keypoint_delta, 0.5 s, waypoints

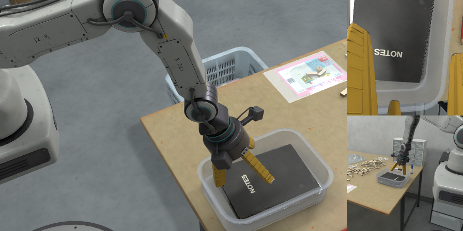R 93 941 721, 39 92 -1, 65 -28 -71, 100. Camera 1054, -6 72 69, 100 8 0

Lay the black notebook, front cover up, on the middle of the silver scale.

R503471500499501500499501501
